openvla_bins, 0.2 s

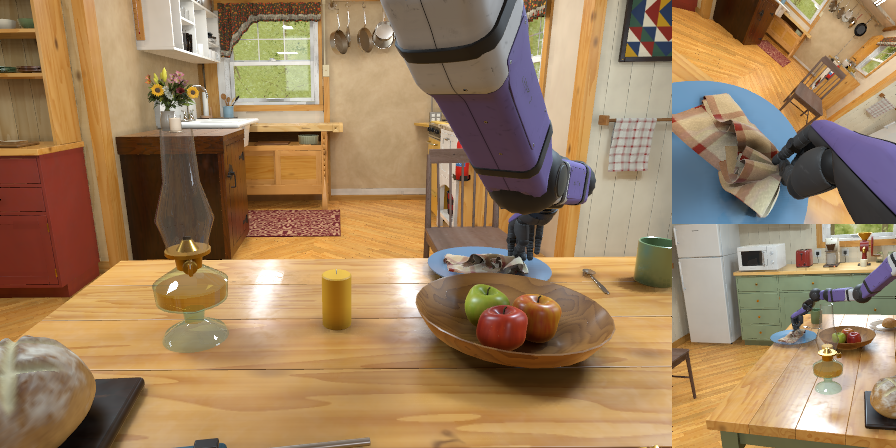R 412 74 1054, 1 96 26, 6 -26 96, 0, tips 17 59 114, 27 61 123, 5 44 118, -12 51 120, -27 54 107. Base. Camera 390, -1 -97 -26

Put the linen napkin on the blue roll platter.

129 128 128 128 128 128 0 128 128 128 128 128 128 128 128 128 128 128 128 128 128 128 128 128 128
